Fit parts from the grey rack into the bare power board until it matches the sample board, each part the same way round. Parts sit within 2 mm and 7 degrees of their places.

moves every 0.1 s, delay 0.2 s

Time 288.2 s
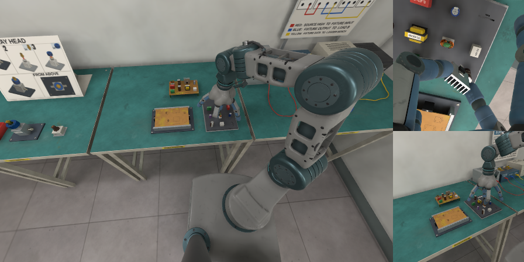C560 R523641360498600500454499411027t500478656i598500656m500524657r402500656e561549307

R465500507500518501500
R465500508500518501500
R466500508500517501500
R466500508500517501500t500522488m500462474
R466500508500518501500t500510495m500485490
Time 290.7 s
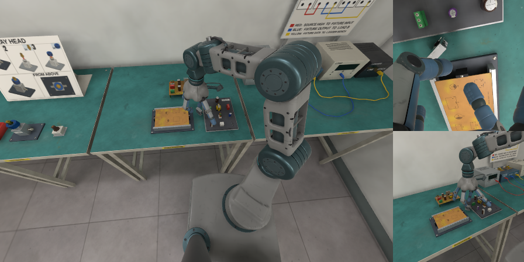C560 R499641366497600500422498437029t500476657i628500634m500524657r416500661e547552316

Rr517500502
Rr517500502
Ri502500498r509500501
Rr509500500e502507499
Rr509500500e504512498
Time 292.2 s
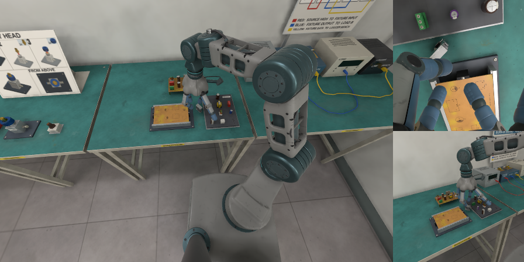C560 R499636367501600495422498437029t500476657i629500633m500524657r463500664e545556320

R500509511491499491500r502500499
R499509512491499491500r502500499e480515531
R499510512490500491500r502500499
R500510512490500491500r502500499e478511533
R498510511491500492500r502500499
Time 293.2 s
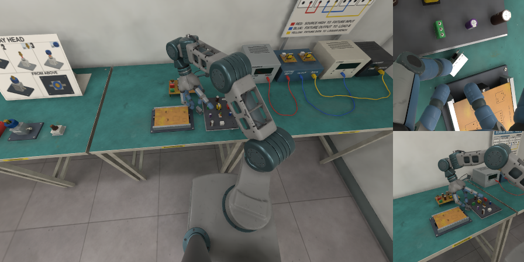C560 R499649378529588464423499436029t500476657i629500633m500524657r469500662e523578347

Rr502500499
Rr502500499
Rr502500499
R500500500r502500499
Rr502500499
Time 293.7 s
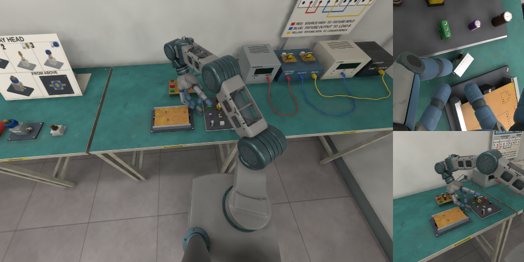C560 R499650379534585459423500436029t500476657i629500633m500524657r472500660e520581350

Rr502500499
Rr507500498
hold
hold
hold
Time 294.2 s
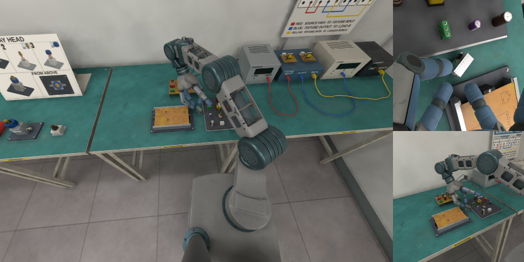C560 R499650379534585459423500436029t500476657i629500633m500524657r478500658e520581350

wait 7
R501501499
R501503499
R502504498500499500500
R502505498
R503505497
R502505497
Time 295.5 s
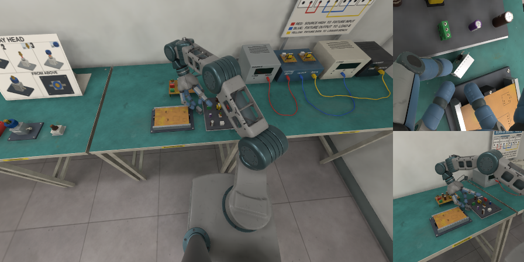C560 R500651379534585460424500435029t500476657i629500633m500524657r480500658e521582349

R502505497
R502505498
R503504499
R501503499
R501502499
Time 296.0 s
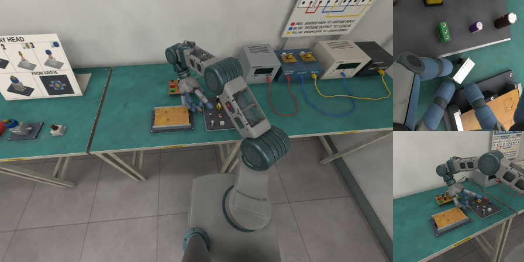C560 R501654377534585460424500436029t500476657i629500633m500524657r480500658e522583349

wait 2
R500500500
hold
Rt500504501m500497500
hold
Rt500504501m500497500
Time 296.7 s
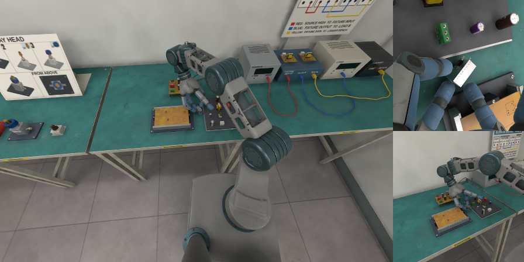C560 R501655377534585460424500435029t500476658i629500633m500524657r480500658e523583349

Rt500504501m500497500
Rt500504500m500497500
Rt500506500m500497500
Rt500507499m500497500
Rt500507498m500497500
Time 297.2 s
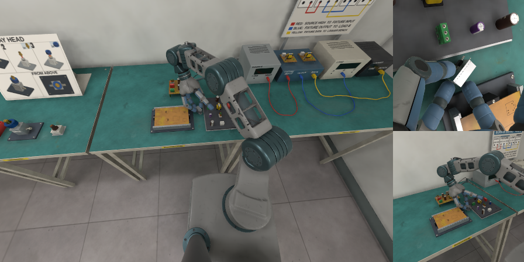C560 R501655377534585460424500435017t500483659i629500633m500519657r480500658e523583349

Rt500508497m500497500
Rt500510496m500497500
Rt500510495m500497500
Rt500510495m500497500
Rt500509495m500497500
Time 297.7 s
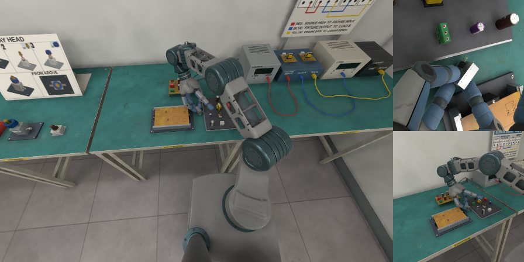C560 R501655377534585460424500435010t500491657i629500633m500520660r480500658e523583349

hold
Rt500504497
R500498500
R500497500
R500496500
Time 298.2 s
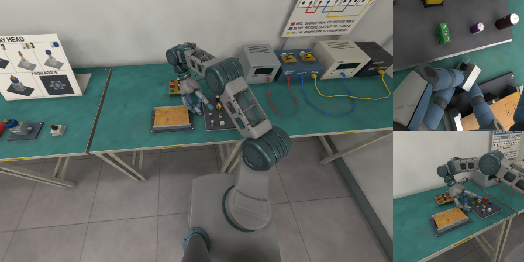C560 R501655377534585460424500435010t500496655i629500633m500525662r480500658e523583349

R500496500
R500495500
R500496500
R500496500
hold
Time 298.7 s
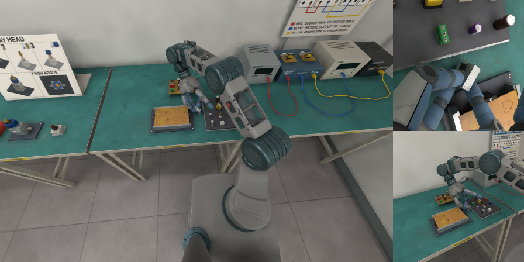C560 R501653377534585460423500436010t500496654i629500633m500524662r480500658e522581349

R500498499
hold
hold
hold
Rt500493504i496500505
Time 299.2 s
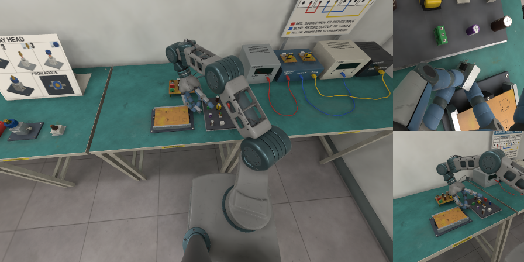C560 R501652377534585460424500435010t500496654i629500633m500524662r480500658e522581348

Rt500490505i494500506
Rt500490505i494500506m500495499
Ri494500506
Rt500503499i493500506
Rt500506497i493500506
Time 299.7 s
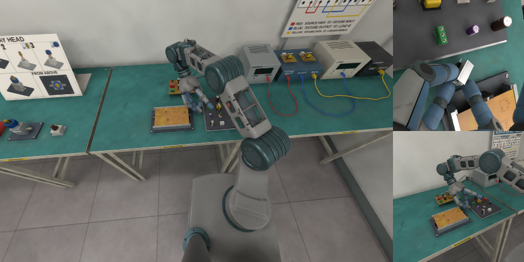C560 R501652377534585460424500435015t500485660i623500639m500519661r480500658e522581348

Rt500506497i493500506
Rt500506497i493500505m500499500
Rt500508496i493500505m500497499
Rt500509495i493500505
Rt500508495i493500505
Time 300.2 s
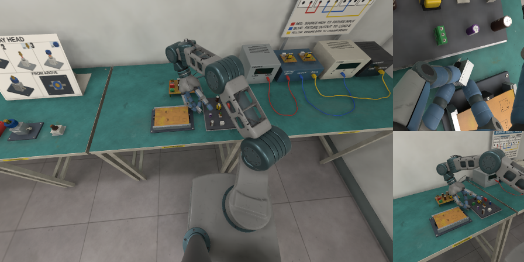C560 R501652377534585460424500435010t500492657i612500648m500521662r480500658e522581348

Ri493500505
Rt500503498i492500504
R500501501
hold
R499502501
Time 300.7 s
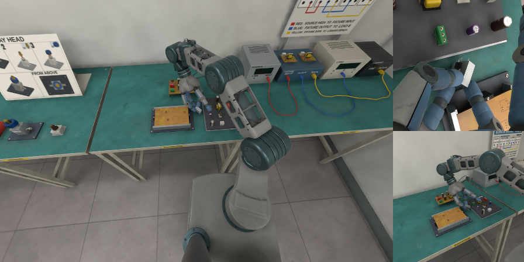C560 R501652377534585460424500435009t500495654i601500655m500523662r480500658e522581349

R498502502
R498503503
R498503503
R498503502
R498502502
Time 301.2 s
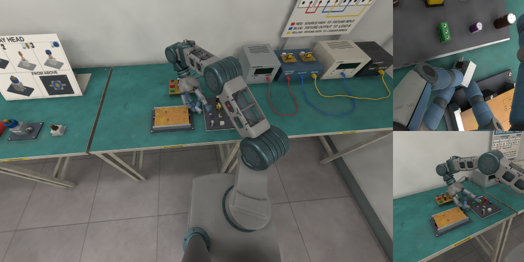C560 R501653378534585460424500436009t500495654i600500655m500523662r480500658e521582349

R499501501
hold
hold
Rt500496500i492500504m500503500
hold
Rt500496500i492500504m500503500
